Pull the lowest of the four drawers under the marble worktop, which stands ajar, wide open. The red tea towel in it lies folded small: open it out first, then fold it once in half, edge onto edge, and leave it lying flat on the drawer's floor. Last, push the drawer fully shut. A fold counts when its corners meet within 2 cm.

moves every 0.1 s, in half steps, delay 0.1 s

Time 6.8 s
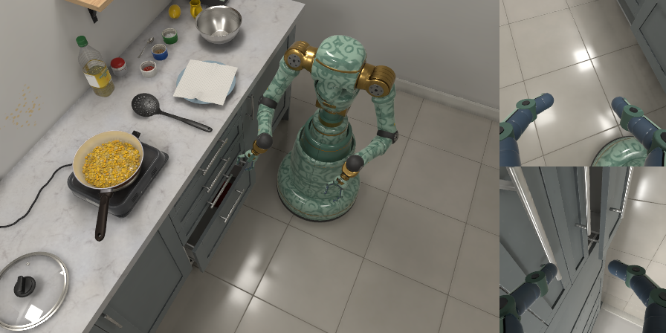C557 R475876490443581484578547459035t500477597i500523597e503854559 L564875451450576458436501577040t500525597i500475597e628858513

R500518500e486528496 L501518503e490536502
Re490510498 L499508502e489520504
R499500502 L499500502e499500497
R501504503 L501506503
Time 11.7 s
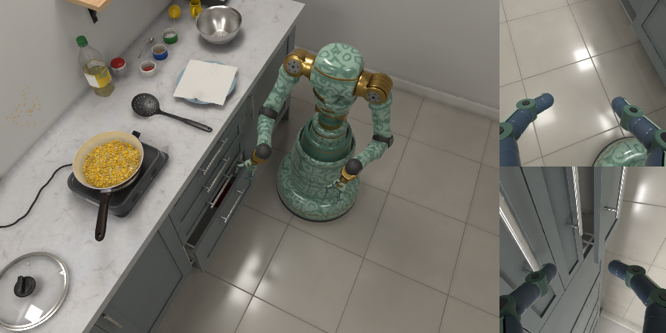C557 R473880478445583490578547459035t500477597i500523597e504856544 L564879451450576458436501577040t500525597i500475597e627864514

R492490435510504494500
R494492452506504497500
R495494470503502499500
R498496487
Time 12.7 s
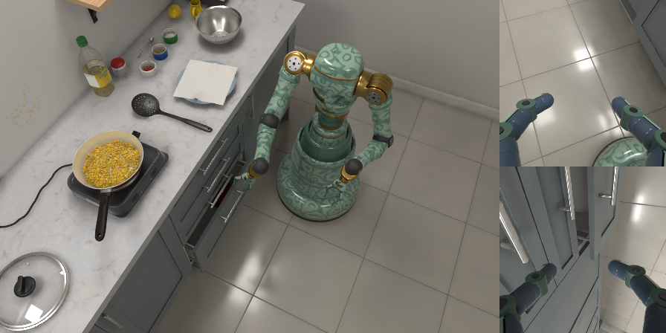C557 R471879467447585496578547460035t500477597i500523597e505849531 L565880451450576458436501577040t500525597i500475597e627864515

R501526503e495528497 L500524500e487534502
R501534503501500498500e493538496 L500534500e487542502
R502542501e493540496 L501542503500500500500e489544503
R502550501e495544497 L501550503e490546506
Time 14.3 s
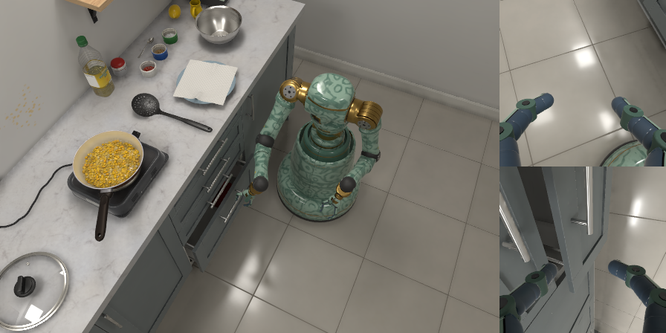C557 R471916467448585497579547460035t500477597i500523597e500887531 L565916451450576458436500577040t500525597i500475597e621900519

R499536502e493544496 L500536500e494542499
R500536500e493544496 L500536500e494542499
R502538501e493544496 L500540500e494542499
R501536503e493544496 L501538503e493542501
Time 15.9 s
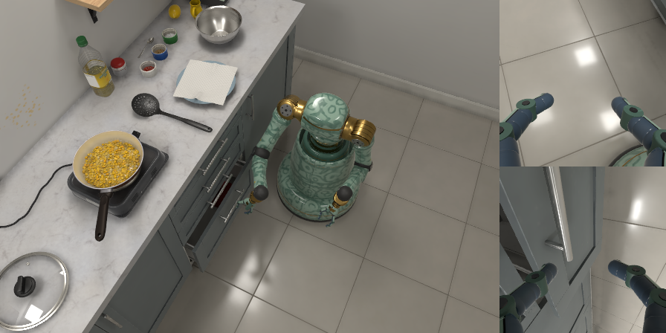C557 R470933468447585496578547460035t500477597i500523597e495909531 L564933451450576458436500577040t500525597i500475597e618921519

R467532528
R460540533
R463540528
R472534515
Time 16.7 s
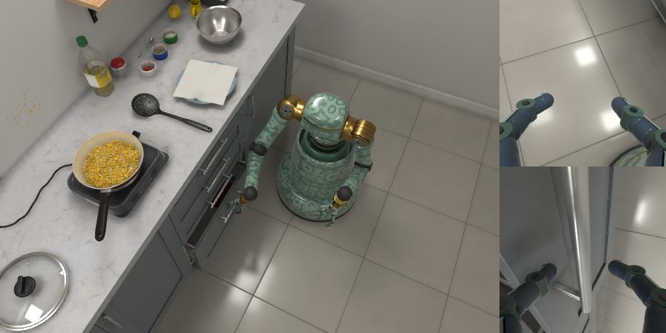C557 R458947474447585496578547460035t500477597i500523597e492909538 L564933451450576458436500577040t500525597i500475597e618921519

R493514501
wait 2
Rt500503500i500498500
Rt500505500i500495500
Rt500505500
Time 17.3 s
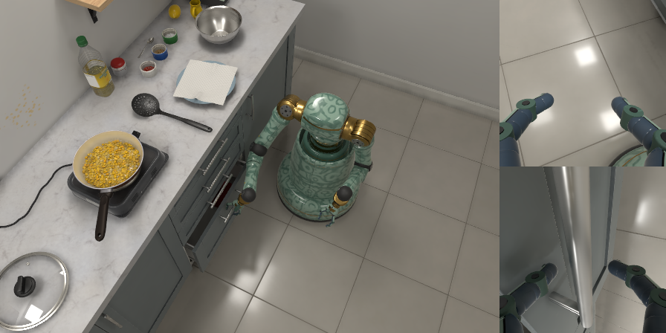C557 R457949474447585496578547460033t500478597i500522597e492909538 L564933451450576458436500577040t500525597i500475597e618921519

Rt500506500i500495500
Rt500506500i500495500
R500498500t500506500i500495500
Rt500506500i500495500
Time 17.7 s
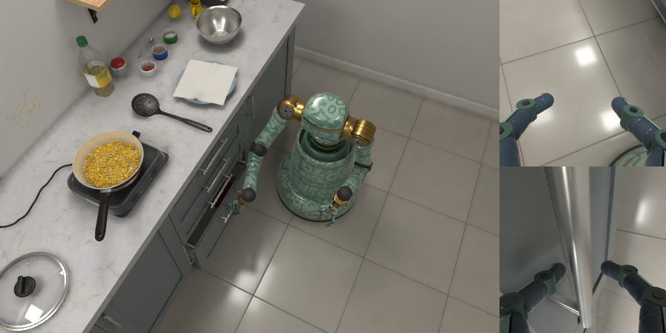C557 R457949474447585496578547460020t500485597i500516597e492909537 L564933451450576458436500577040t500525597i500475597e618921519

Rt500506500i500495500
Rt500505500i500495500
Ri500495500
Rt500502499i500498499
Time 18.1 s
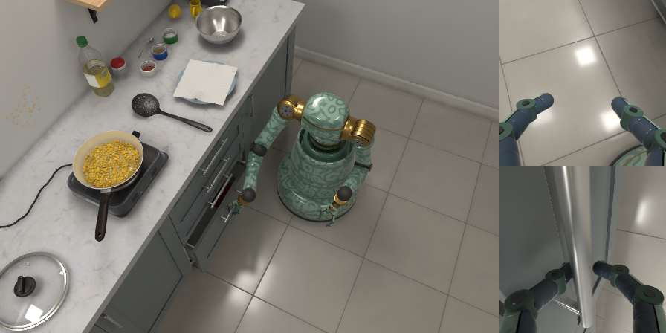C557 R457949474447585496578547460008t500492597i500511597e492909537 L564933451450576458436500577040t500525597i500475597e618921519

Rt500510495i500487494
Rt500517491i500478487
Rt500520488i500475484
Rt500517489i500479486
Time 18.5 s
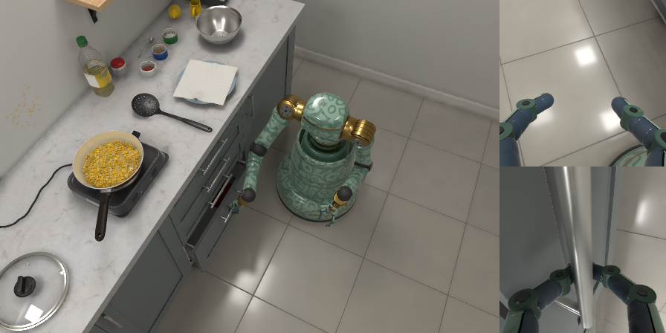C557 R457950474447585496578547460000t500496595i500504594e492909537 L564933451450576458436500577040t500525597i500475597e618921519

Rt500514491i500483489
Rt500511494i500487493
Rt500508496i500492496
R517496493t500506497i500494497
R534496482t500505498i500496498
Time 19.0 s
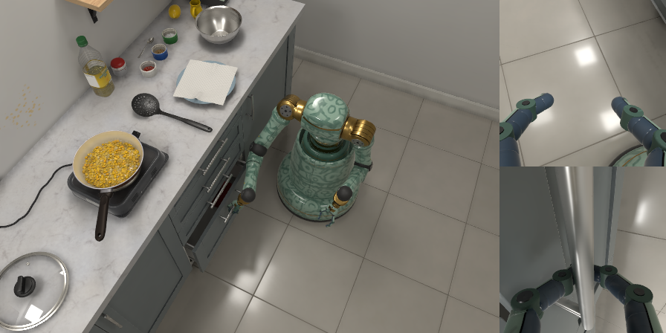C557 R457950474447585497578547459000t500494596i500503595e493909537 L564933451450576458436500577040t500525597i500475597e618921519

R555496473498500499500t500506498i500499500
R569494464t500507498i500502501
R575496461t500507497i500503501
R575496461t500507497i500503501
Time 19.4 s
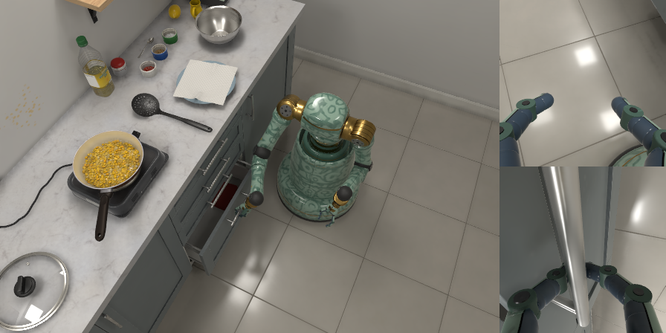C557 R470950467447585496578547459003t500490598i500505596e498911532 L564933451450576458436500577040t500525597i500475597e618921519

R574496462t500506497i500501500
R572496461t500503499i500502501
R572496461t500503498i500501501
R572496463t500505498
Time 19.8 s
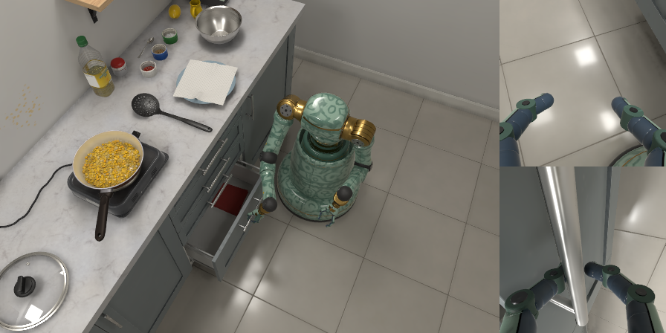C557 R485950460447585496578547459009t500487599i500507596e506911524 L564933451450576458436500577040t500525597i500475597e618921519

R559496470t500508497
R540494480t500511496
R524496488t500511496
R516496491t500509496
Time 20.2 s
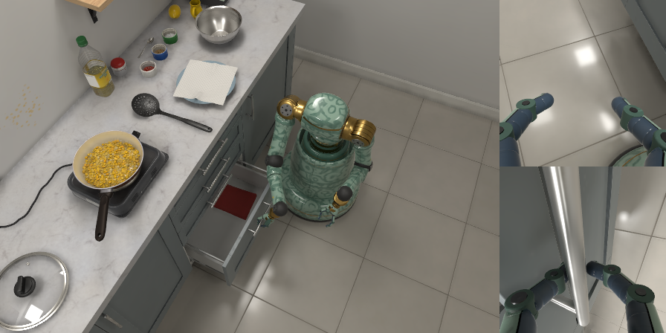C557 R493949455447585496578547459005t500491597i500507597e511910520 L564933451450576458436500577040t500525597i500475597e618921519

R515496492
R515496492t500509496
R512496495
hold
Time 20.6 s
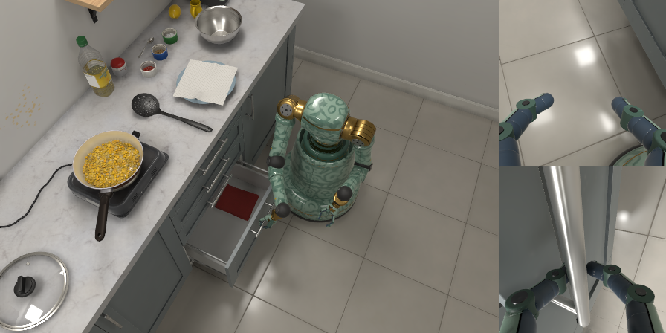C557 R496949454447585496578547459004t500492597i500507597e513910518 L564933451450576458436500577040t500525597i500475597e618921519

Rt500508496
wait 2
R506496497
R509496496
R512496495
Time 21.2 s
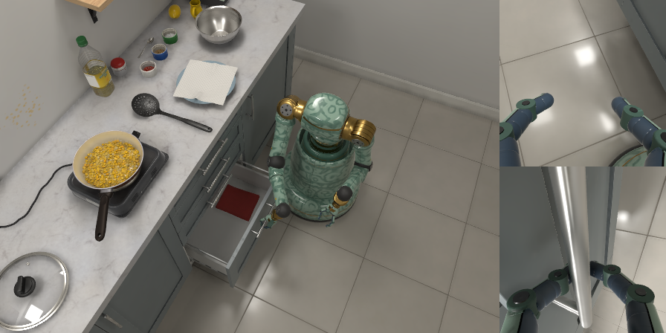C557 R496950454447585496578547459004t500492596i500507597e513909518 L564933451450576458436500577040t500525597i500475597e618921519

R512496495t500508497
R511496497
hold
R506496497
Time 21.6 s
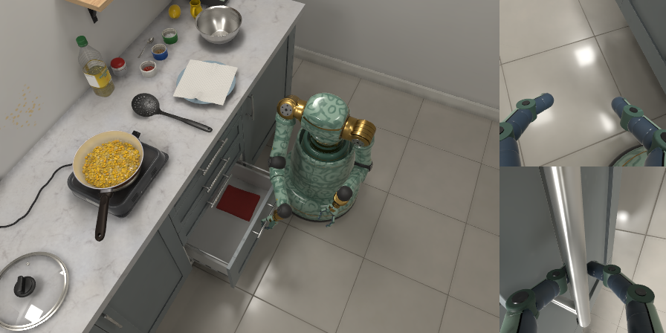C557 R497949453447585496578547459005t500491597i500507597e514909518 L564933451450576458436500577040t500525597i500475597e618921519

hold
Rt500509496i500502500
R504496500t500496497i500514500
R502496501t500492497i500515500
R500496500t500490497i500513500
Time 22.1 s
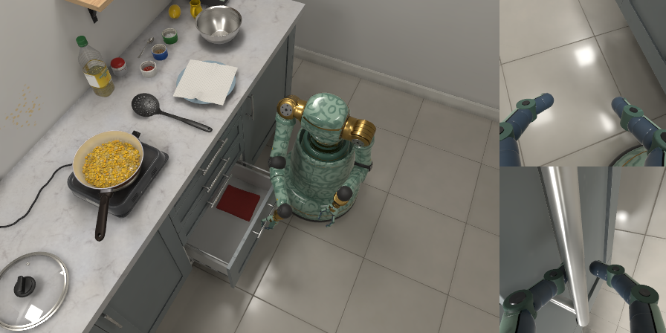C557 R497949453447585496578547459018t500487596i500516597e514909518 L564934451450576458436500577040t500525597i500475597e618921519

Rt500491498
R508484502t500493501
R519466503t500496502
R525452509497500496500
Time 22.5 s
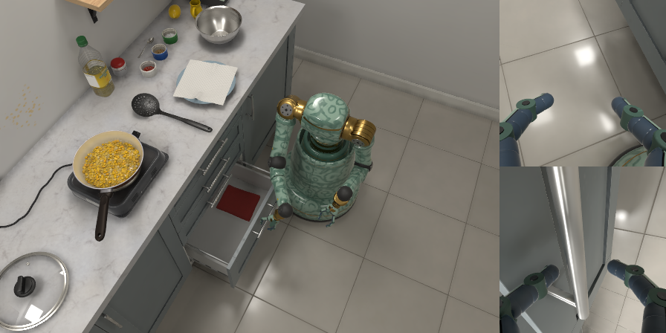C557 R499946453447585496578547459034t500477595i500522597e514909518 L565934451450576458436500577040t500525597i500475597e618921519

R524440515496500491500
R512440524489498483500
R496446538482498475500t500502500i500497499
R475456557481498472500t500505500i500495499
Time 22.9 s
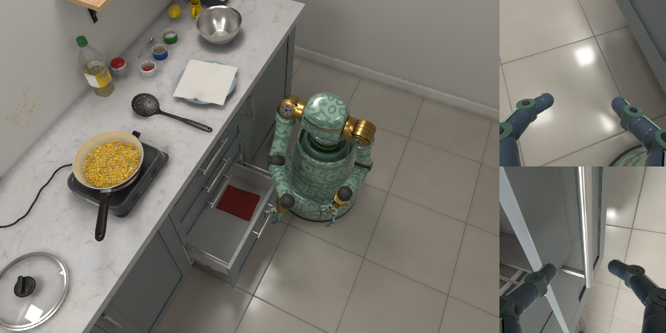C557 R502934458459590488584533457034t500477596i500522597e512912523 L564934451450576458436500577040t500525597i500475597e618921519

R454466571481498472500i500495500
R440478579483500473500t500502500i500497500
R431490583488500476500t500511497i500483495
R433508580491500479500t500503499i500496499e478510581
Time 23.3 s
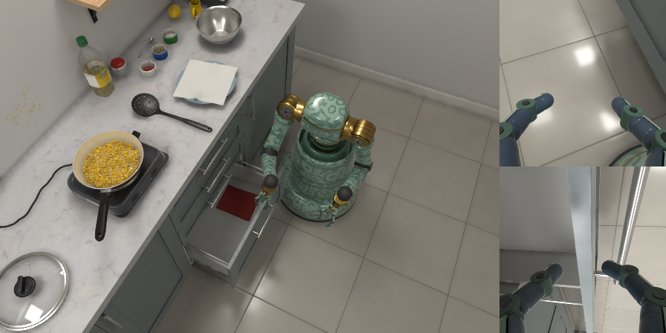C557 R490929474478595477589510455022t500483596i500515596e503916541 L564933451450576458436500577040t500525597i500475597e618921519

R441528573491500482500t500500501i500502501e490508579
R457552556495500488500e498506567
R476572537498500495500t500497501e508506549
R486584527501500498500e515506535
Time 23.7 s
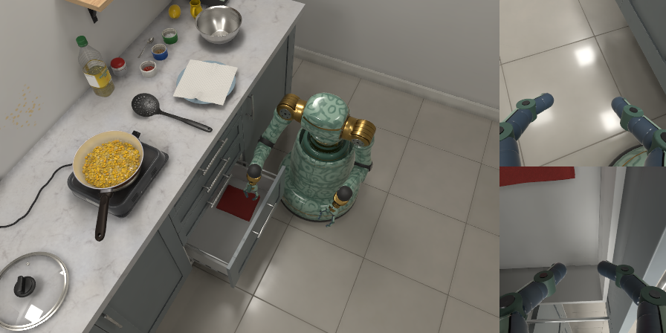C557 R480940486487596473589499455023t500483597i500516597e503918556 L564933451450576458436500577040t500525597i500475597e618921519

R491586522503500499500
R494586520503500499500
R497586519504502497500
R501584516504500497500
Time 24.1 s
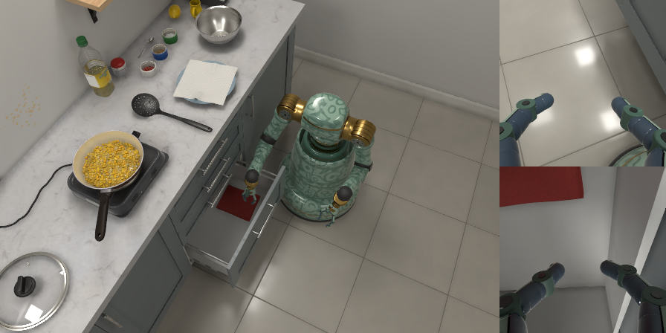C557 R479959491488596476589499454024t500482596i500517597e506919560 L564933451450576458436500577040t500525597i500475597e618921519

R503580511503500499500
R504578509504500500500
R505578507505500498500
R507578508504500497500
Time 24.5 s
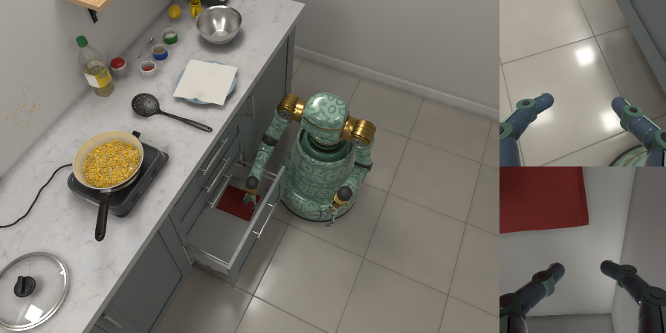C557 R479977493489597479589500454024t500482596i500517597e508919558 L564933451450576458436500577040t500525597i500475597e618921519

R507576508504500497500
R505564507
R504544505503500499500
R504524502
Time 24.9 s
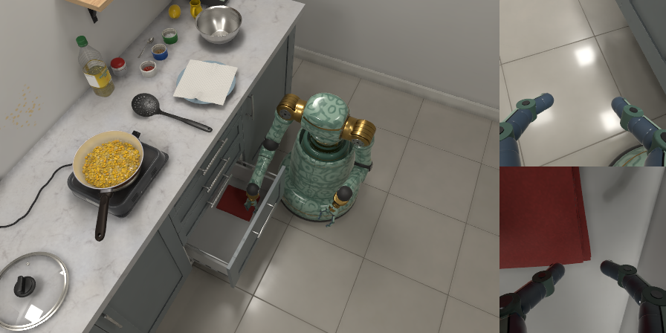C557 R480991494491598481589500454024t500482596i500517597e508920553 L564933451450576458436500577040t500525597i500475597e618921519

hold
hold
hold
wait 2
R498498499
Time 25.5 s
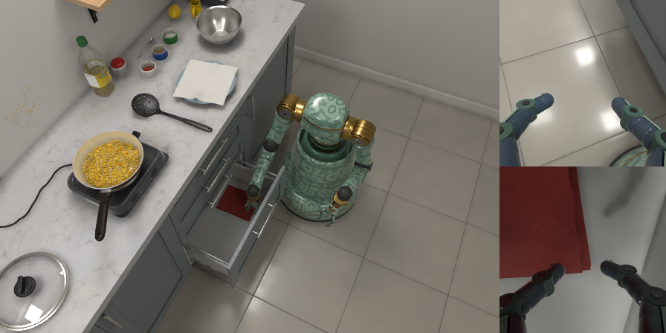C557 R481993494491598481589500454024t500482596i500517597e509920552 L564933451450576458436500577040t500525597i500475597e618921519

hold
hold
R496502495502500505500t500502500i500497500
R492508489503500511500t500505500i500494500
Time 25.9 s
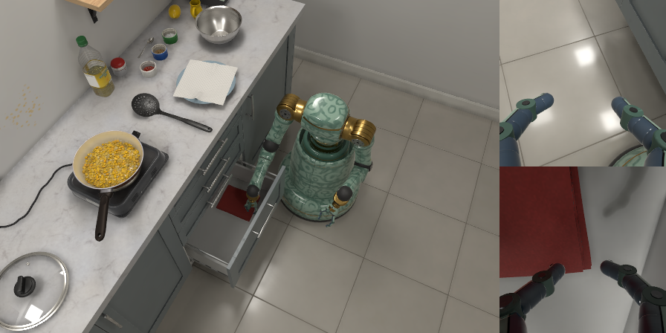C557 R480993494489598482589501454024t500483596i500517597e508920551 L564933451450576458436500577040t500525597i500475597e618921519

R489512483503500515500
R487514482504500518500t500505500i500495500
R489512487503500515500t500504499i500493498
R494508490502500510500t500513494i500480490
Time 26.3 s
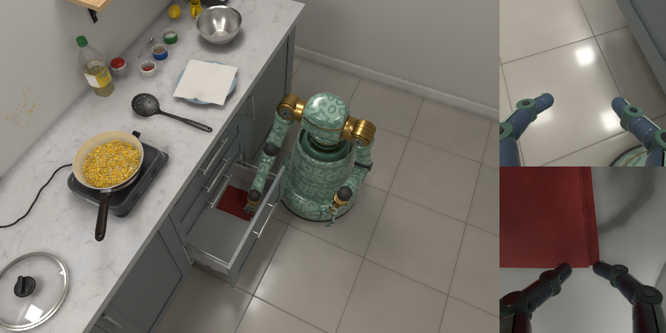C557 R477996490478596485588513455011t500489596i500510597e509919544 L564933451450576458436500577040t500525597i500475597e618921519

R496508495t500505498i500492497
R500512500t500498502i500504502
R502514501
R502512501t500497502
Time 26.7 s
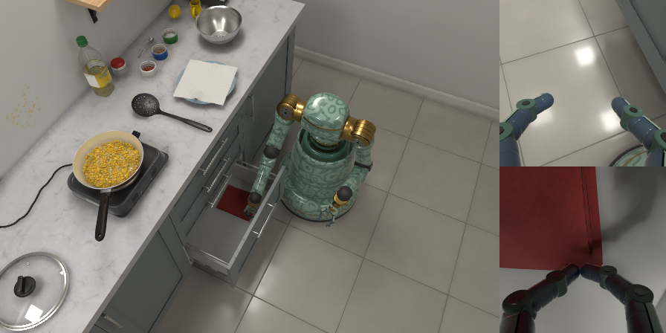C557 R477999490476596485588514455005t500491596i500507596e509918540 L564933451450576458436500577040t500525597i500475597e618921519

R500506500
hold
hold
R498498504499500497500t500497500i500505500
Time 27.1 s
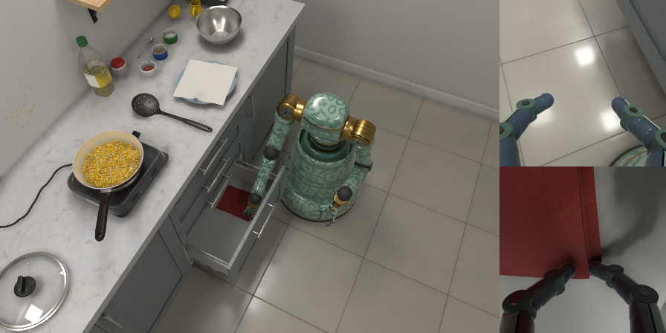C557 R477999489476596485588514455008t500490597i500509597e509918539 L564933451450576458436500577040t500525597i500475597e618921519

R496498503497500494500i500506500
R496498503497500494500t500497500i500506500
R498498504497500496500t500495500i500508500
R496498503497500496500t500496500i500507500
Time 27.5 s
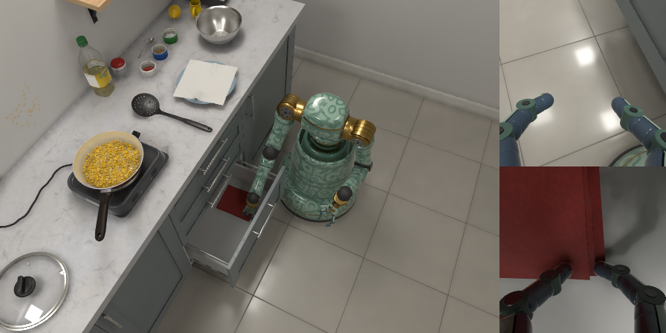C557 R476999490480597483588510454016t500487596i500514596e508917540 L564933451450576458436500577040t500525597i500475597e618921519

R495498504497500496500t500494500i500510500
R495498504497500496500
R494498503497500496500t500494500i500510500
R493498505499500497500i500508500
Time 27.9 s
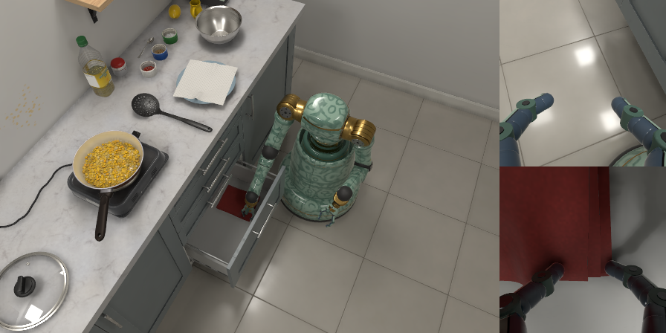C557 R475999490483597481589507454030t500481596i500522596e506917540 L564933451450576458436500577040t500525597i500475597e618921519

R495498504499500497500t500494500i500510500
R495498504i500508500
R495498504
R496498503
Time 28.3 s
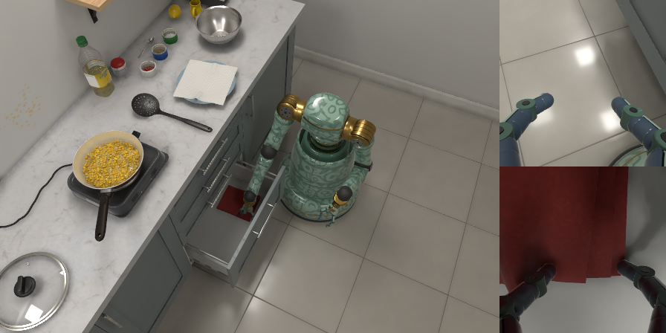C557 R473999491484597481589505454043t500476596i500530596e505917540 L564933451450576458436500577040t500525597i500475597e618921519

Rt500502500i500500501
R499490502498500499500t500509498i500486499
R499480506t500517496i500474495
R498478508500500500500t500520493i500469490
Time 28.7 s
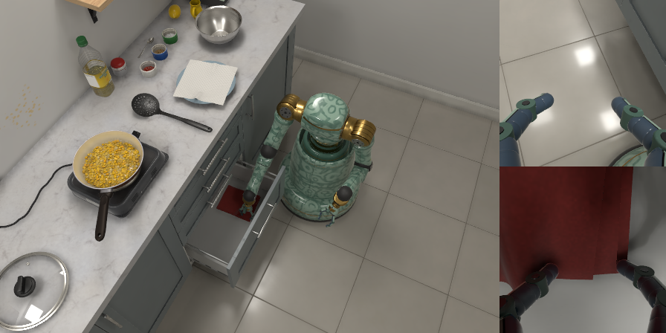C557 R473998492485597480589505454025t500483595i500520596e505917543 L564933451450576458436500577040t500525597i500475597e618921519

R499482506t500491501i500505501
R501488503
Rt500483504
hold
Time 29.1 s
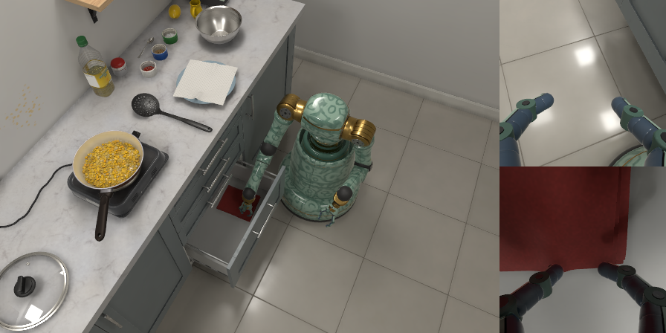C557 R473996492485597481589505454034t500476596i500521596e505918546 L564933451450576458436500577040t500525597i500475597e618921519

hold
R510502494503500504500t500506500i500494500
R519504485503500506500t500512500i500488500
R522504484503500508500t500512500
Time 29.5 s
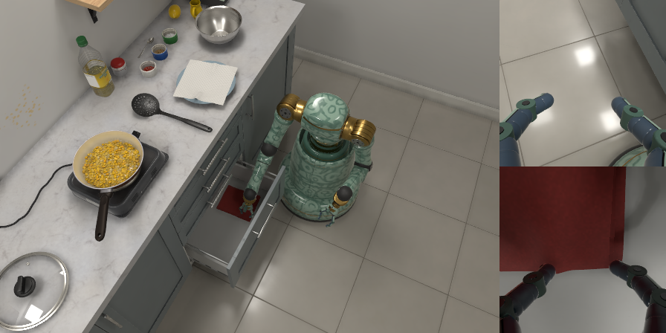C557 R475997491483597482589507454029t500480596i500520597e507918544 L564933451450576458436500577040t500525597i500475597e618921519

R517502489503500508500t500505499i500493498
R510500494t500515494i500477490
Rt500506498i500491497
Rt500516493i500479489
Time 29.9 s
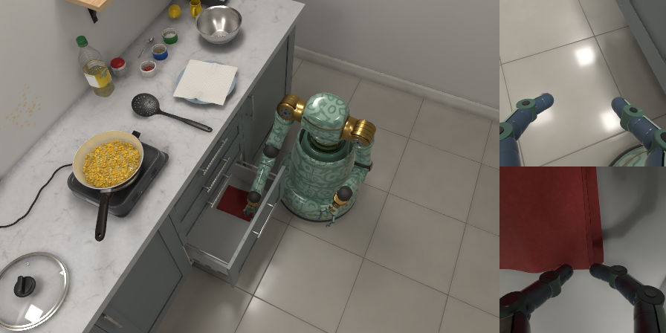C557 R477997489479596483588511454000t500494593i500502592e508918542 L564933451450576458436500577040t500525597i500475597e618921519

Rt500494503i500509505
Rt500494503
hold
R500504500
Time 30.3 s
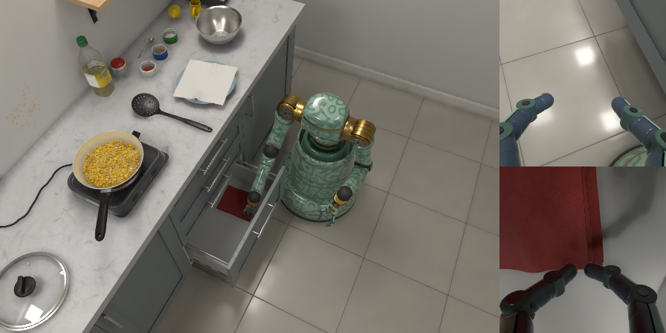C557 R477997489479596483588511454009t500489596i500509596e508918542 L564933451450576458436500577040t500525597i500475597e618921519

R499510502
R502512501
R502510501i500501500
hold
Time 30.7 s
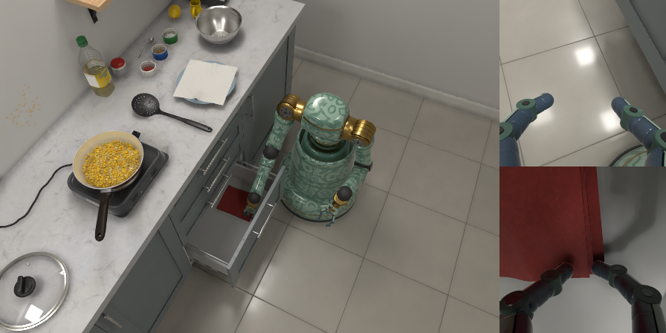C557 R477999489479596483588511454012t500488596i500511597e508918539 L564933451450576458436500577040t500525597i500475597e618921519

R502500501
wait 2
R498500504499500497500t500497500i500505501
R495500504498500495500t500493500i500509501
R493500505t500492500i500510501
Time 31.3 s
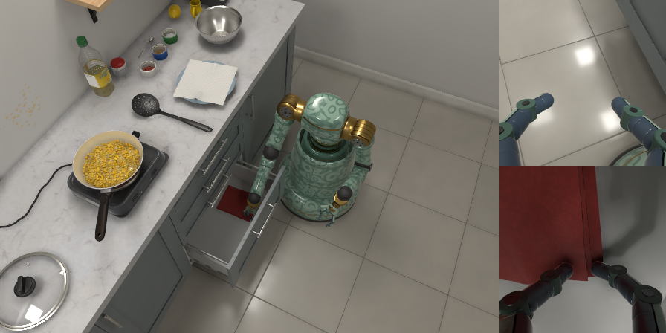C557 R477999490481597483588510454013t500487596i500511596e507917539 L564933451450576458436500577040t500525597i500475597e618921519

R493500505497500496500t500491500i500511500
R493498505t500492500i500513501
R494498506499500497500t500490500i500515501
R495500504499500497500t500492500i500514501
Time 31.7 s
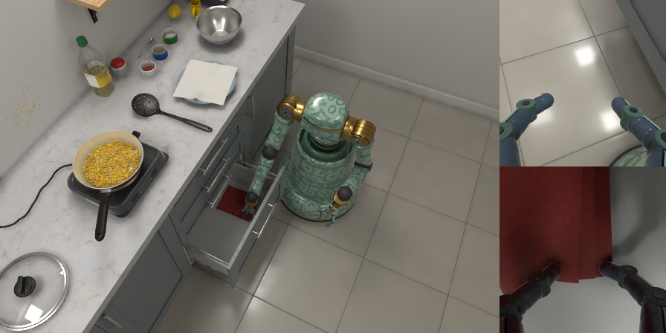C557 R475999490483597481589507454031t500477596i500519596e506917540 L564934451450576458436500577040t500525597i500475597e618921519

R495500504t500499500i500512500
Ri500504501
R499500502t500511499i500485498
Rt500521494i500469489
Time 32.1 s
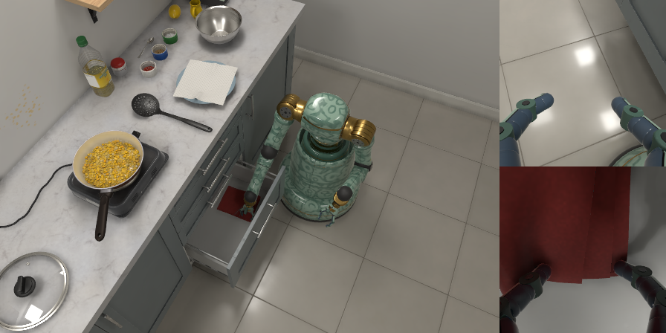C557 R474999491484597481589506454041t500474596i500526596e506917540 L564933451450576458436500577040t500525597i500475597e618921519

Rt500528488i500460478
Rt500518493i500474488
Rt500507499i500492499
Rt500504501i500497502
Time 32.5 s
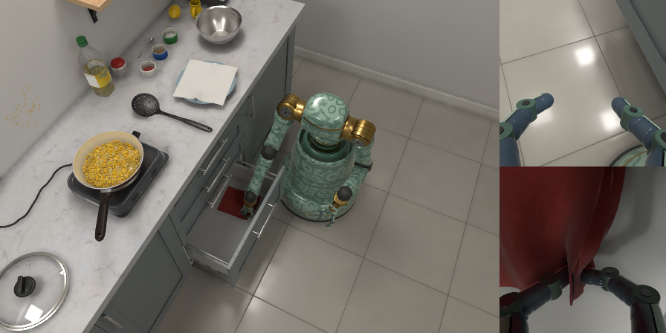C557 R474999491484597481589506454002t500490594i500502591e506917539 L564933451450576458436500577040t500525597i500475597e618921519

Rt500502501i500500503
hold
Rt500501500i500501502
Ri500502502
Rt500501500i500503502
Rt500496501i500508503
Rt500489502i500516503
Rt500485501i500519502
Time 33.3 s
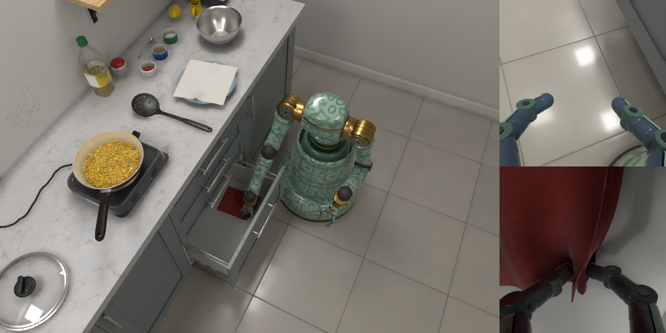C557 R474999491484597481589506454012t500486596i500510596e506917539 L564933451450576458436500577040t500525597i500475597e618921519

Rt500486501i500518501
Rt500489500i500516500
Rt500493500i500515500
Ri500513500
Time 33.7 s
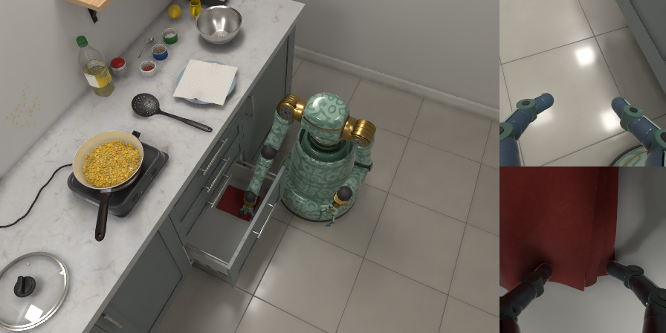C557 R474999491484597481589506454041t500472596i500524596e506917540 L564933451450576458436500577040t500525597i500475597e618921519

Rt500501500i500511500
Rt500503500i500499501
Rt500512499i500482498
Rt500521495i500467491
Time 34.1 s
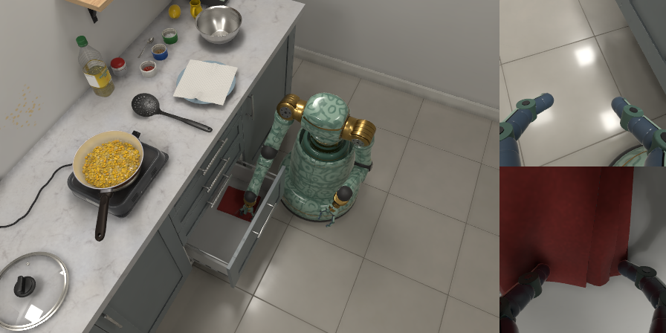C557 R474999491484597481589506454041t500474596i500526596e506917540 L564933451450576458436500577040t500525597i500475597e618921519

R501500503500500500500t500524492i500464485
Rt500515495i500479492
Rt500506499i500495500
Rt500503501i500500504
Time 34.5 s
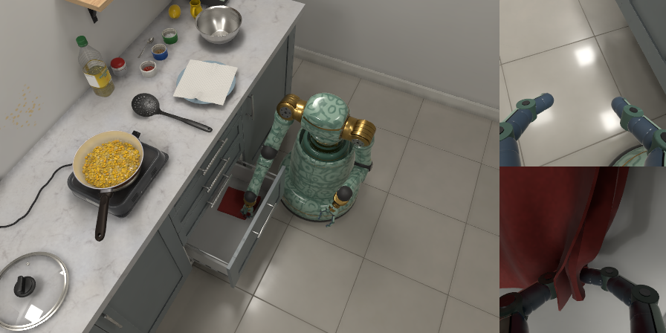C557 R474999491484597481589506454003t500489593i500502591e506917539 L564933451450576458436500577040t500525597i500475597e618921519

Rt500501501i500502503
Ri500502503
Rt500500501
R499498502i500502502
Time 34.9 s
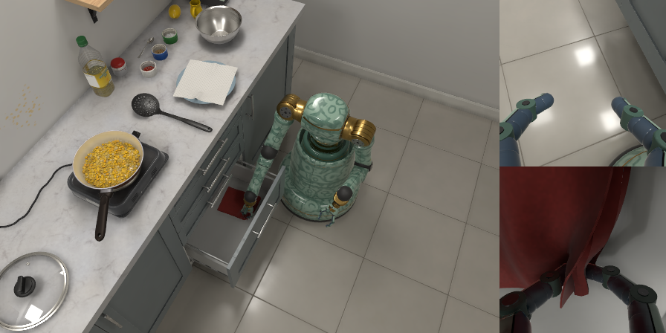C557 R474999491484597481589506454005t500489595i500505594e506917540 L564933451450576458436500577040t500525597i500475597e618921519

R499494502t500499501
R498484504
R500476504
R501474507e508508524
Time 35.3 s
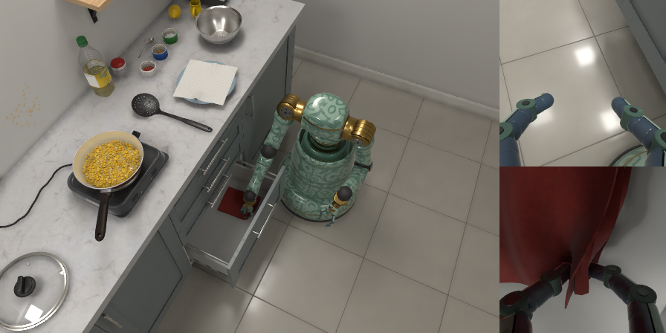C557 R474998491484597481589506454008t500488596i500507596e506918543 L564933451450576458436500577040t500525597i500475597e618921519

R500480504i500501500
R501488503
hold
hold
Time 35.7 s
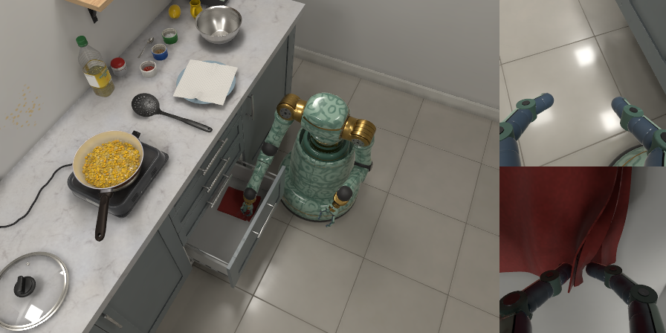C557 R474995492484597481589506454008t500488596i500507596e507918546 L564933451450576458436500577040t500525597i500475597e618921519

R500500500
Rt500499501i500502501
R500500500t500496501i500506501
R500500500t500495500i500509501
